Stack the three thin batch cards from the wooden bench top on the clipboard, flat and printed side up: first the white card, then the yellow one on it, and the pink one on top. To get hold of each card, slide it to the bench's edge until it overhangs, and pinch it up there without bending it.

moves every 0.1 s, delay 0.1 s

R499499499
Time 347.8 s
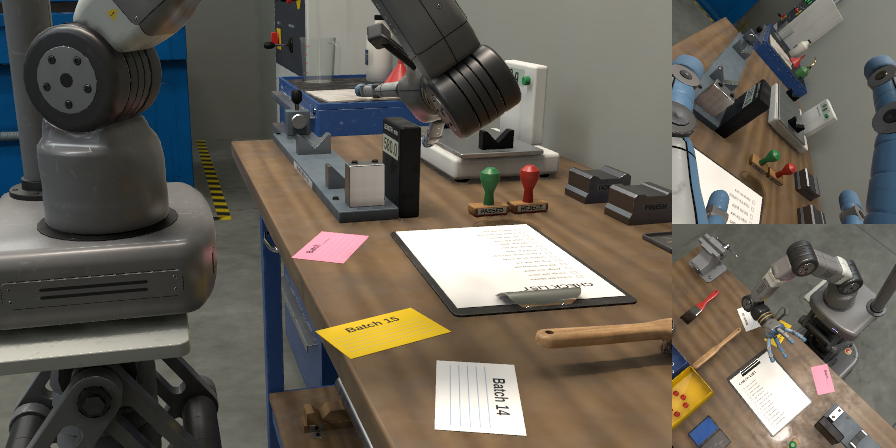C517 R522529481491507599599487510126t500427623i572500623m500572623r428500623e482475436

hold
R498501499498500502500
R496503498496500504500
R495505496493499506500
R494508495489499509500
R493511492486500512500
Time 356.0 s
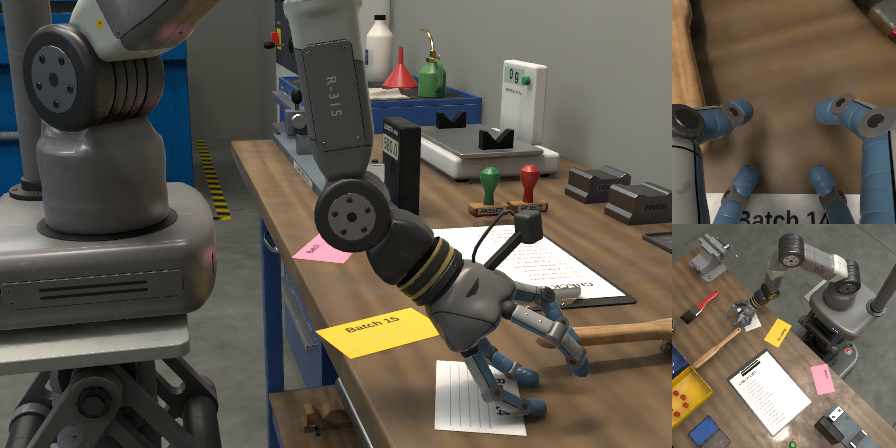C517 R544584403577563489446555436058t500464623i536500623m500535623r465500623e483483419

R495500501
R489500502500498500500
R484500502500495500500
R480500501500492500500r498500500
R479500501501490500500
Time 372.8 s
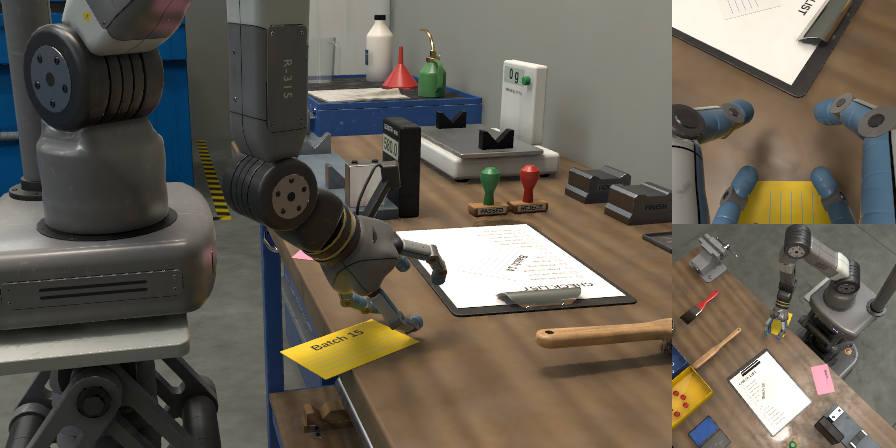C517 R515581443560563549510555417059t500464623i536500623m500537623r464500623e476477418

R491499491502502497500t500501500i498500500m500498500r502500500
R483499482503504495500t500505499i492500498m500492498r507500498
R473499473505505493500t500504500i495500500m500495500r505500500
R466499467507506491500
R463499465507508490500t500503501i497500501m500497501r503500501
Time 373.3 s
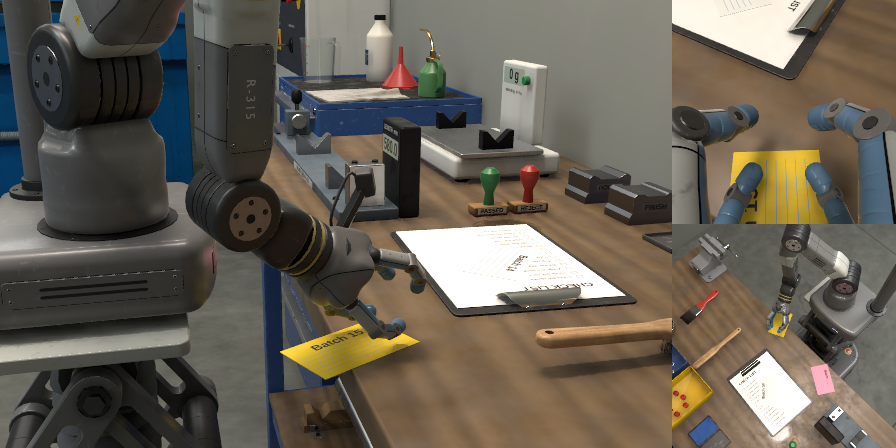C517 R509580435566557549510558419047t500469622i529500622m500530622r470500622e470480408

R464499465507508490500t500500501i500500501m500499500r500500501
R465499467506507490500t500504499i494500498m500494498r506500498
R468501469506507489500t500501500i499500500m500499500r501500500
R477507477507506488500t500504499i495500499m500495499r505500499
R487514487507505487500t500507498i491500498m500491498r509500498
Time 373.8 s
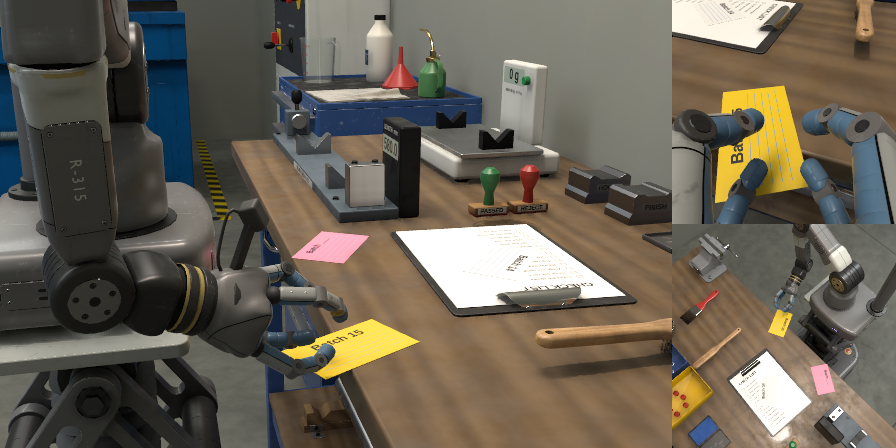C517 R490580417582536544511566426039t500473623i525500622m500526622r474500622e444491388

R494518493507505486500t500502500i498500500m500499500r502500500
R497519496507505485500t500498501i504500501m500503501r497500501
R500518501506504486500
R503515506505503488500i504500501m500503501
R507509510503502493500
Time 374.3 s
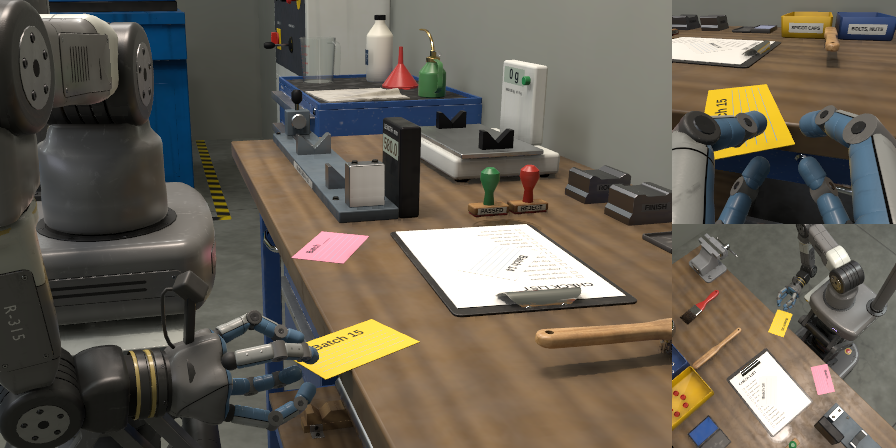C517 R487588413592507540524571433036t500475623i524500623m500525622r476500623e435517380

R510503513501501497500
R510500512
R507500509
R503500505
hold
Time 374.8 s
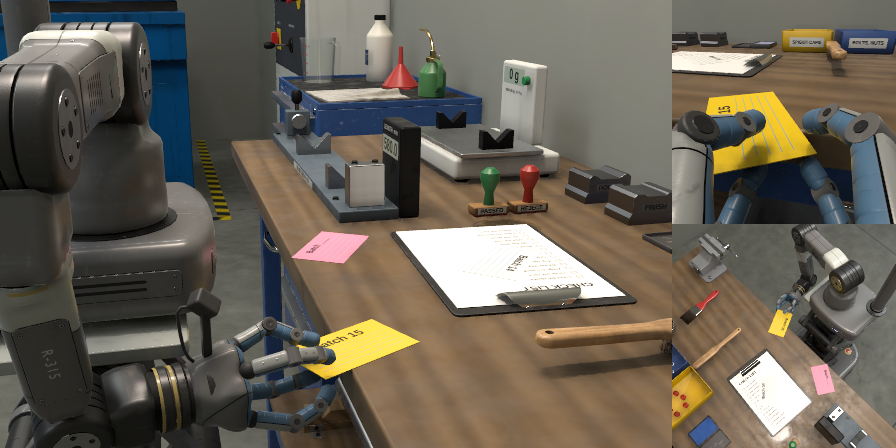C517 R491591418592499538527571435038t500474623i526500623m500526623r474500623e439525380

hold
R500499500
Rt500505500i495500500m500496500r504500500
hold
Rt500505500i495500500m500495500r505500500
Rt500505500i495500500m500495500r505500500
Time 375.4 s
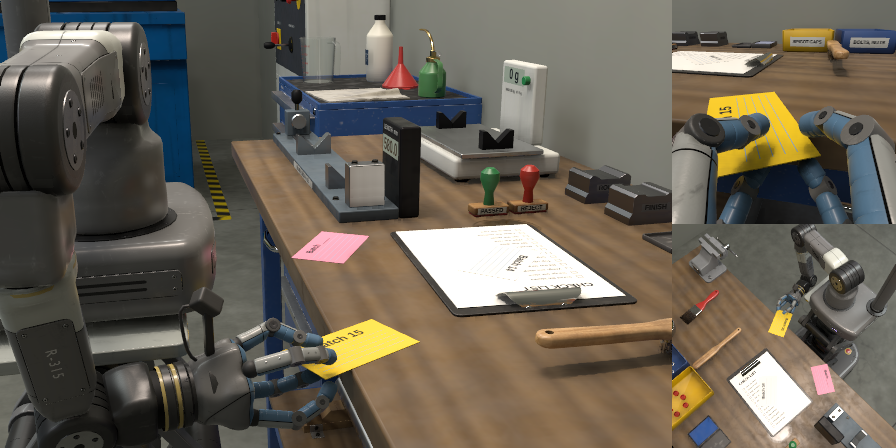C517 R491591419592499538527571435031t500478623i522500623m500523623r477500623e440525380

Rt500505500i495500500m500495500r505500500
Rt500505500i495500500m500495500r505500500
Rt500505500i495500500m500495500r505500500
Rt500505500i495500500m500495500r505500500
Rt500505500i495500500m500495500r505500500
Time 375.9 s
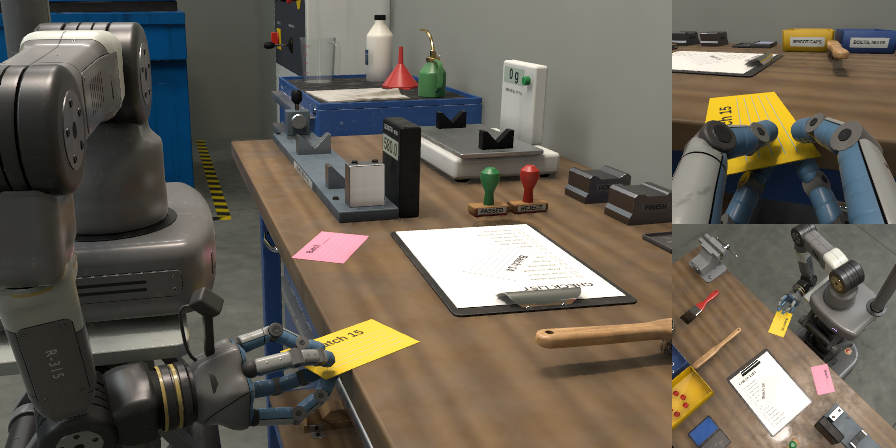C517 R491591419592499538527571435017t500486623i515500623m500516623r484500623e440525380

Rt500505500i494500500m500495500r505500500
Rt500505500i494500500m500495500r505500500
Rt500505500i494500500m500495500r505500500
Rt500505500i494500500m500494500r506500500
Rt500501499i494500499m500494499r501500499
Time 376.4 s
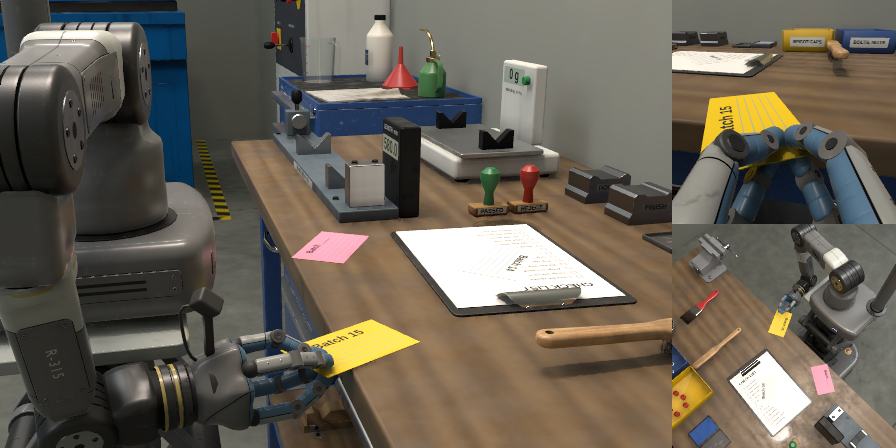C517 R491591419592499538527571435004t500492624i509500624m500510624r490500624e440525380

Rt500504497i494500496m500495497r505500497
Rt500507495i490500493m500491494r510500494
Rt500511494i485500490m500487491r515500491
Rr514500492
R500498500i486500492r513500493
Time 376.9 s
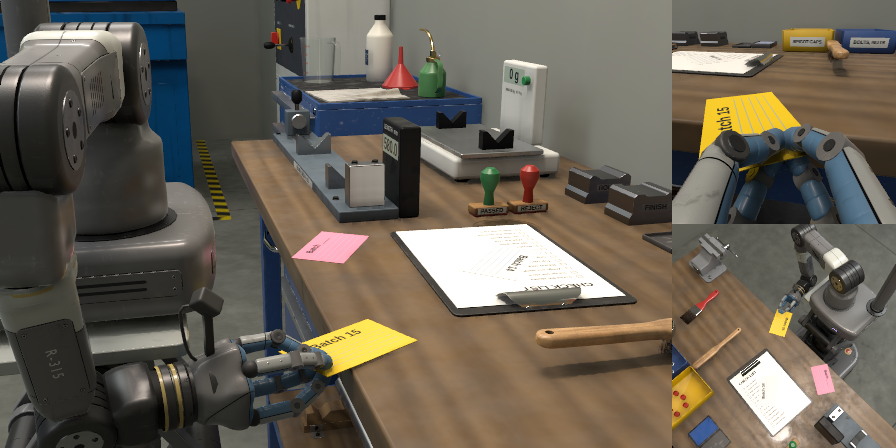C517 R491591419592499538527571435000t500494623i507500623m500507623r492500623e440525380

R501494501r512500493
R504488502499500502500
R508480504498500503500
R512474507498499504500
R518473514498497505500
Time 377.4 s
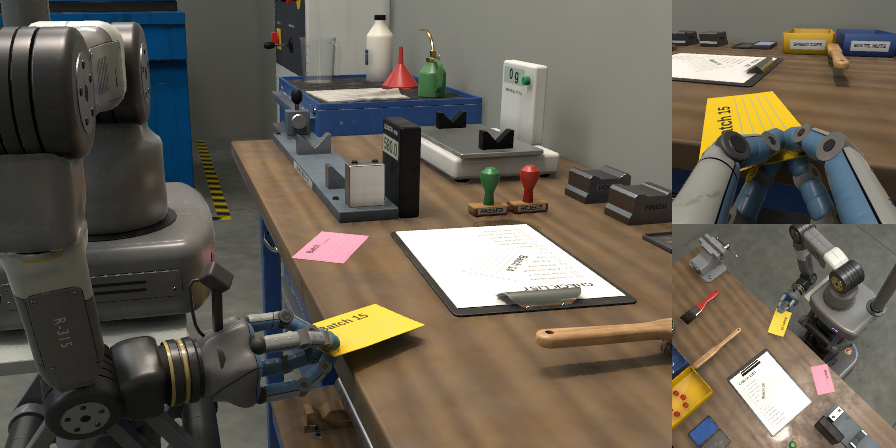C517 R494585420592503538525570434000t500494623i507500623m500507623r492500623e442519380

R524476521498495505500
R530480528498494505500
R534483532498493504500
R535485534498492504500
R535485534498492504500t500510494i487500493
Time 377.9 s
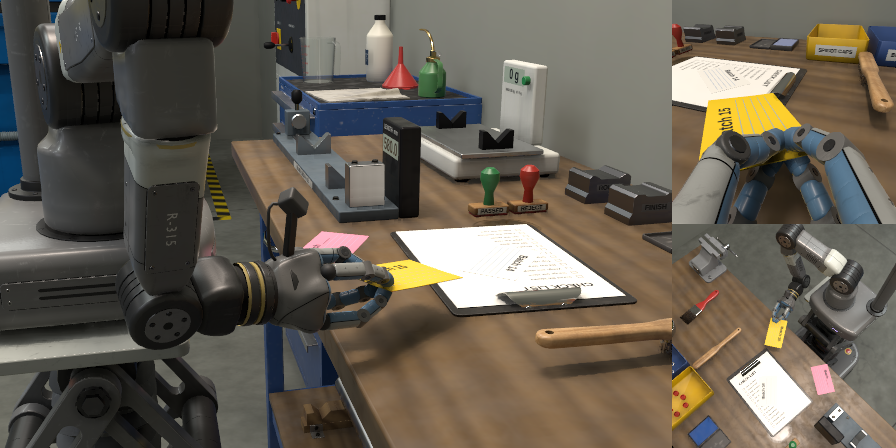C517 R509574434587513548526570433000t500494623i507500623m500507623r493500623e465501390

R535485534498492504500
R535485534497492504500
R534489534497493503500
R533494535498494503500
R532500537498495502500
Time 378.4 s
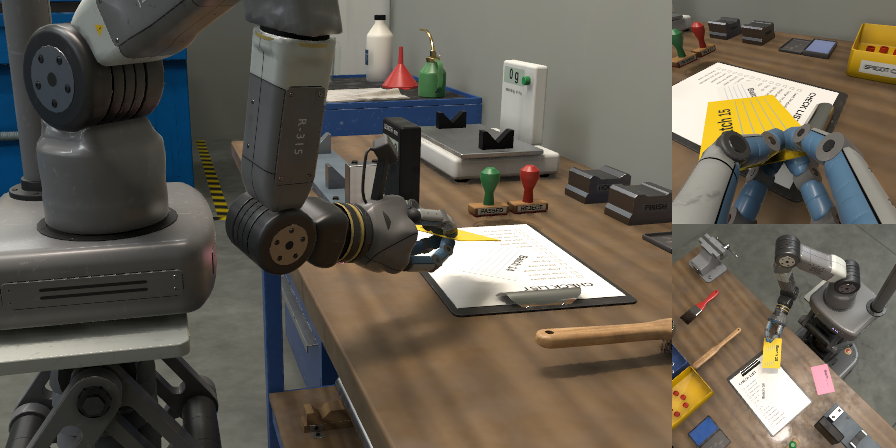C517 R527568453578522559530569434000t500494623i507500624m500507622r493500622e484487416

R531504538499495502500
R531507538499495502500
R530509537499496502500
R527510534499497501500
R523511528499497500500
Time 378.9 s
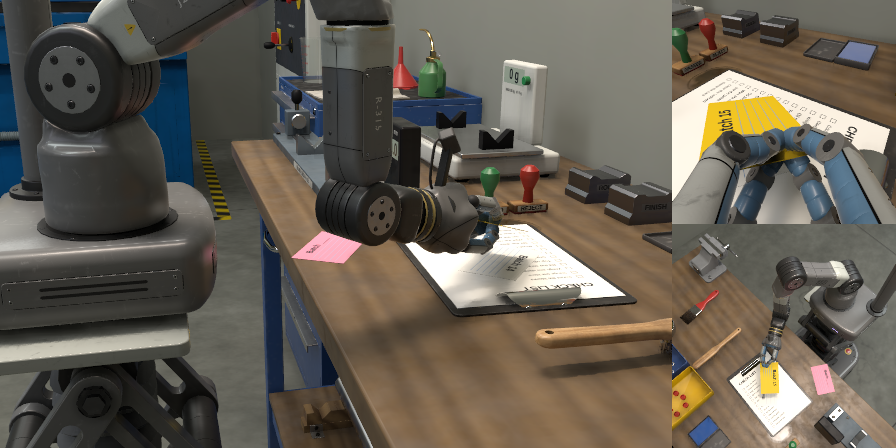C517 R544571474571527565533569435000t500494623i507500624m500507622r493500622e493488437

R515509519t500511494i488499493m501489494
R508506510
R503502503
hold
hold
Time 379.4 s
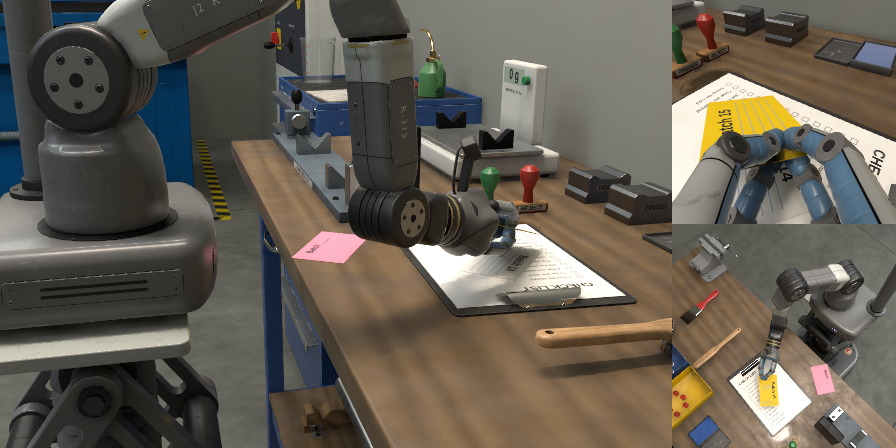C517 R550575482570527566535568435000t500494623i507500624m500507623r493500622e496492444

Rt500511493i488499493m501488493r511499494
Ri488499493m501488493r511499494
R499499499m501488494r511499494
Rm501488494r511499494
Rm501489494r511499494
R499499499m501488493r511499494
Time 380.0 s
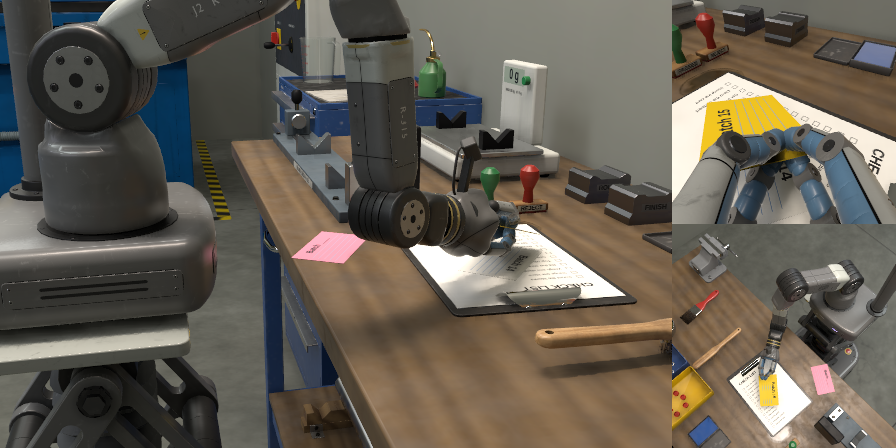C517 R550575481570527566535568435000t500494623i507500624m500507623r492500623e496492444

Rt500512493m501488493r511499494
R499499499i488499494m501489493r511499494
R499501499i488499494m502489493r511499494
R499505499i488499494m502489493r511499494
R499508499501500499500i488499493m502489493r511499494
R498511500502500498500i488499493m502489493r511499494
R498511500i488499493m502489493r511499494
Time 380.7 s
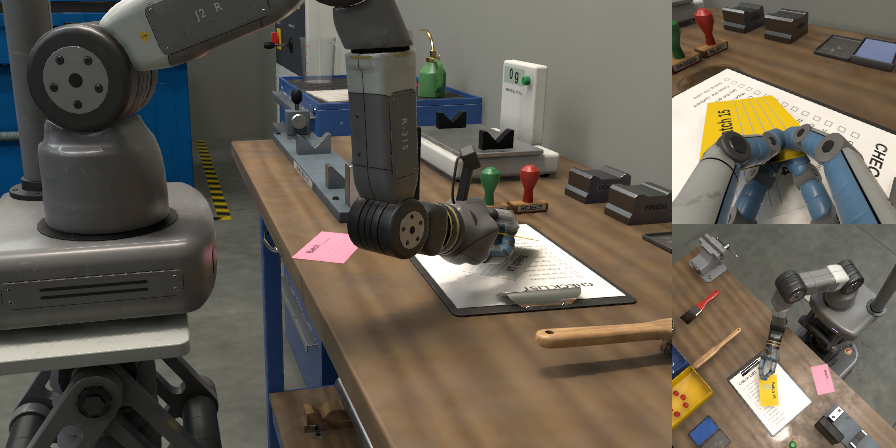C517 R550578481570526566535568436000t500494623i507500624m500507622r492500623e498495444

R498509499501500499500i486500491m502489494r511499494
R499506499501500499500m502489494r511499494
Rm502489494r511499494
Rm502489493r511499494
Rm502489493r511499494
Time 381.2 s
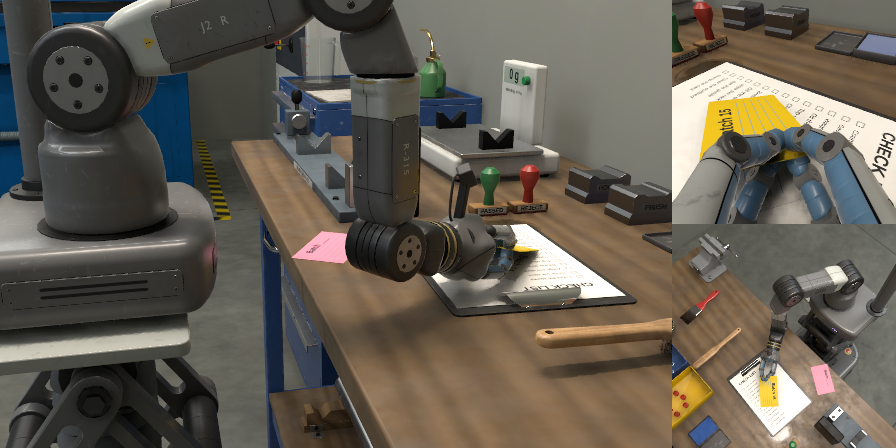C517 R550582481571524567536569437000t500494623i507500623m500507623r492500623e500501444

Rm502489493r511499494
R499498499499500501500t500506496i493500496m501494497r506500497
R499497499497500503500t500500501i499500500m500500501r501500500
R499496500495500506500t500498500i502500500m500502500r498500500
R499495499492500509500t500496500i504500500m500504500r496500500
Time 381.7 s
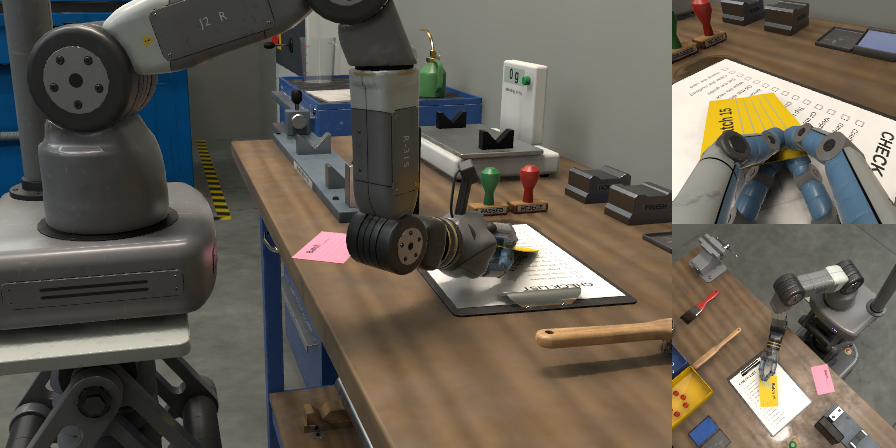C517 R550581481570528566534568435002t500493624i508500624m500508623r492500623e499499444

R494496495490500511500t500489499i511500499m500511499r489500499
R487497488489500511500t500476498i525500498m500525499r475500499
R481495481490500510500t500475499i526500499m500525500r475500500
R476491477492501508500t500483500i518500500m500518501r483500501
R474487481494503507500m500508501
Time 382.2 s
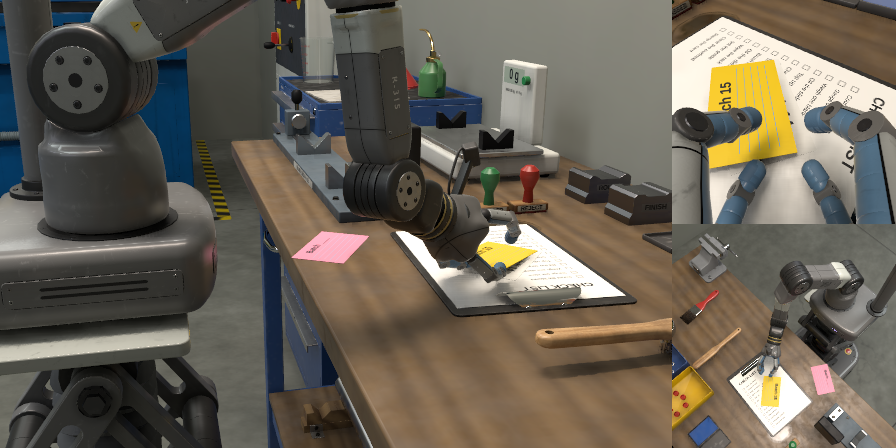C517 R543580475562551559522561424049t500468623i531500623m500531623r469500623e493486444

R476485492496507506500
R479488506497511504500
R482493517498515502500
R483497522499517501500
R483498522500518501500
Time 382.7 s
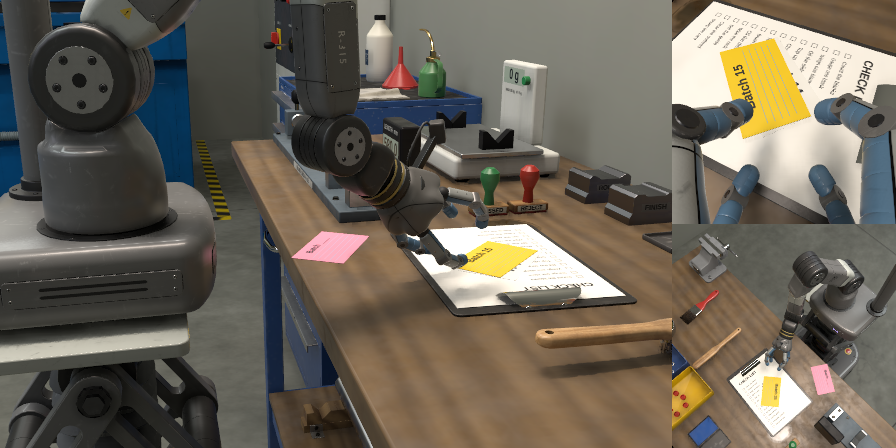C517 R532575476568560543502557418058t500464623i536500623m500535623r465500623e483474449

R483498521500518501500
R483498521499519500500
R484497521499519500500
R484497521500519500500
R484497521500518501500
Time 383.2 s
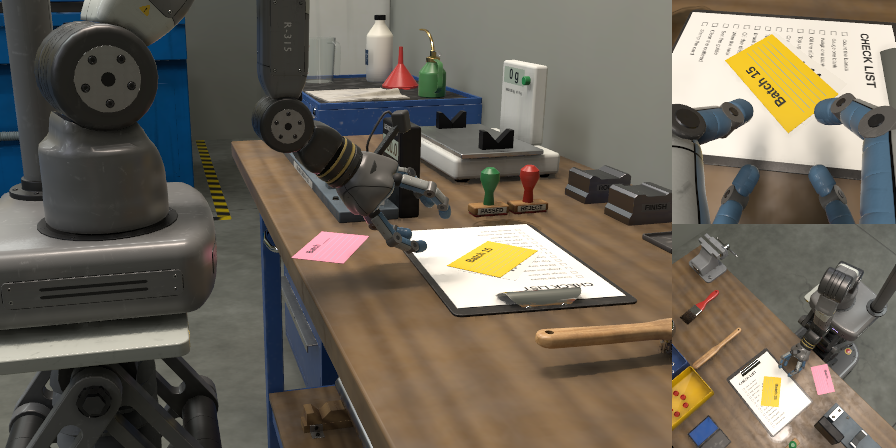C517 R524574488578561518474556422058t500464623i536500623m500535623r465500623e475472472

R484497521500518501500
R484497521500519501500
R483497521500519501500
R484498521500519501500
R485499520500518501500
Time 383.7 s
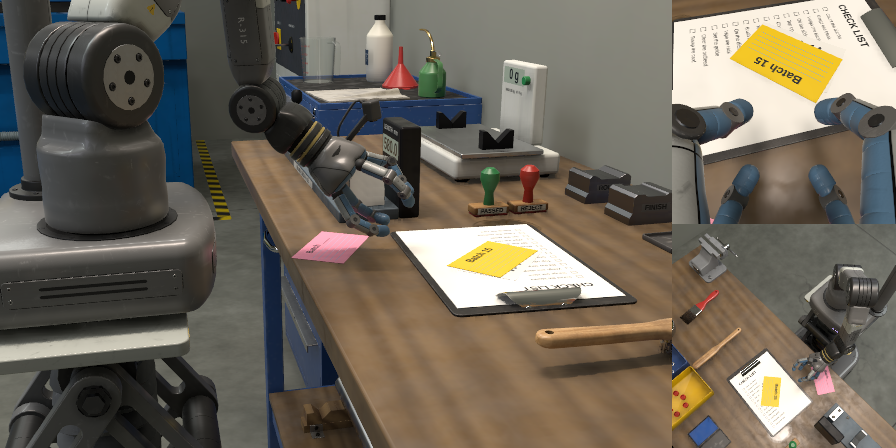C517 R515573500578562491448556435058t500464623i536500623m500535623r465500623e461472487

R486504517500515501500
R489512512500511501500
R494516506500507501500
R498515502
R500510499501501500500
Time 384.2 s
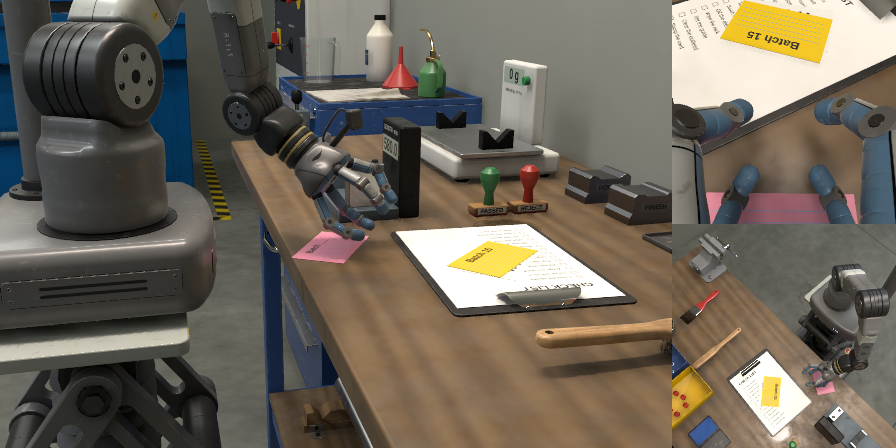C517 R510579507573563475435554447058t500464623i536500623m500535623r465500623e457479497

hold
hold
hold
R499500499
R499503499
R500505500
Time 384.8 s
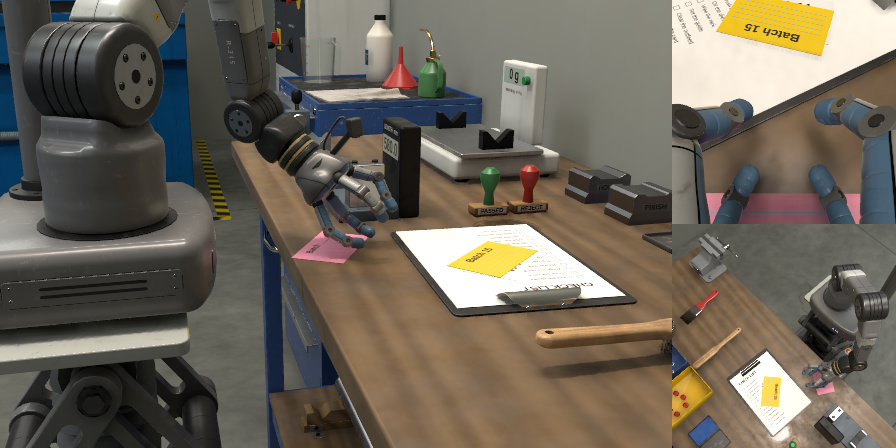C517 R510581507573563475435555448058t500464623i536500623m500535623r465500623e458481499

R500505500
R500504499
R500504499
R499505499
R499505499
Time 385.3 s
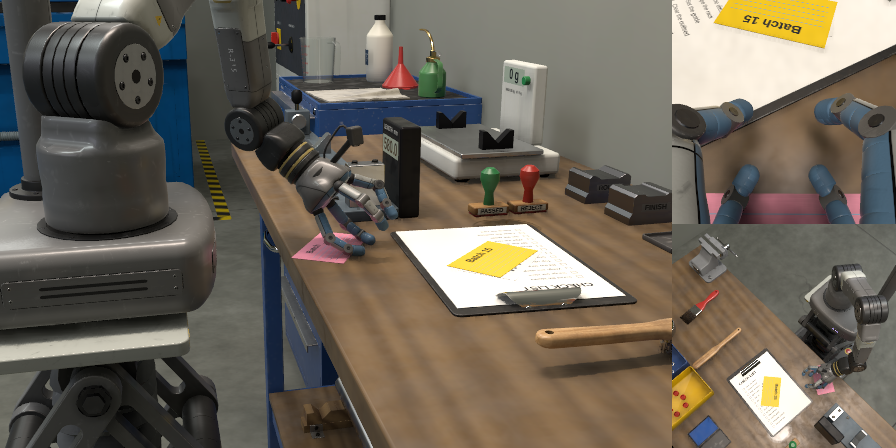C517 R510584507573563475435555448058t500464623i536500623m500535623r465500623e458483500

R500498499m500502500r498500500
hold
hold
hold
hold
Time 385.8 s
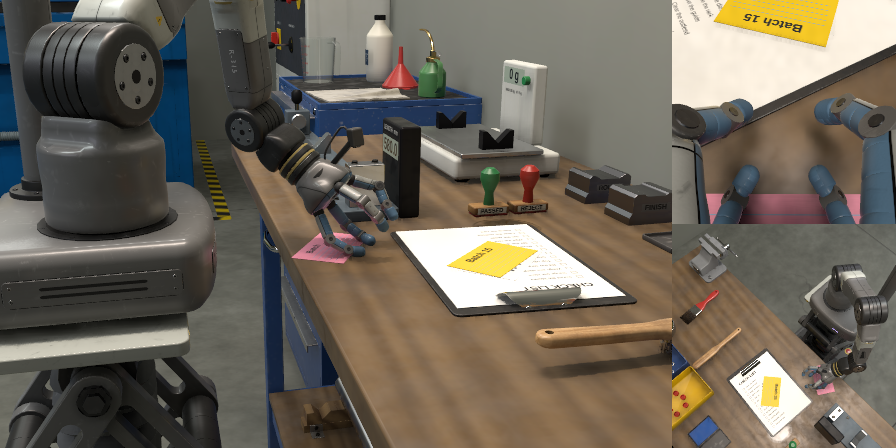C517 R510584507573563475435555448058t500464623i536500623m500535623r465500623e459483500

hold
R497500499
R494501500
R489501502500503500500
R483501505500507500500
R480500507500510500500
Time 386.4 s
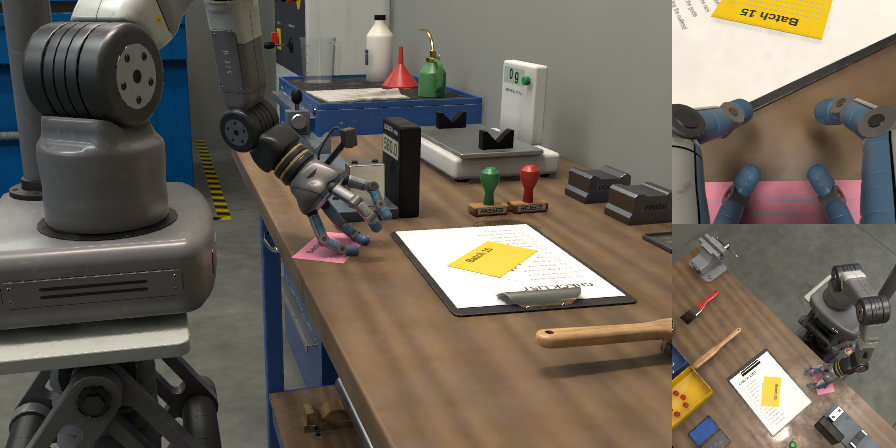C517 R507584508573563473433555450056t500464623i536500623m500534623r466500623e457484501

R480500508500512500500m500503501r497500501
R480500509500512500500m500504501r496500501
R480500510500511500500
R480500510500509500500m500505501r496500501
R481500511500507501500r495500501
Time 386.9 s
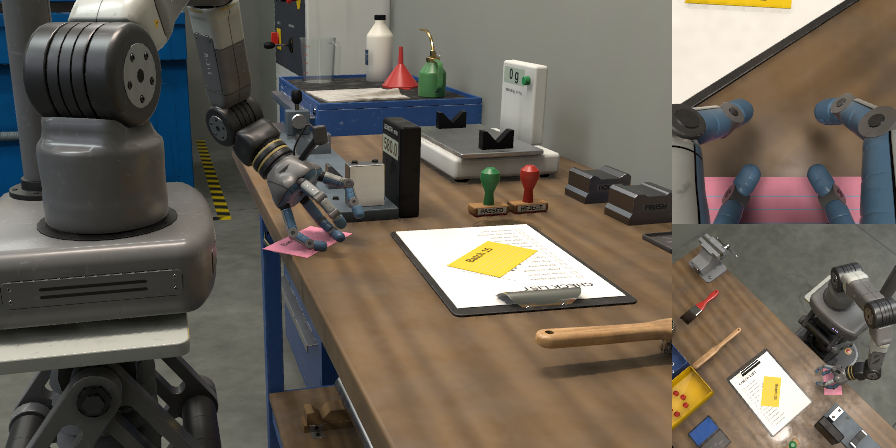C517 R496584512566563458425555464056t500464623i536500623m500534623r466500623e451487506

R484500510m500505501
R488499507m500505501r495500501
R494492503m500505501
R499486500r495500501
R500489499m500500499r499500500
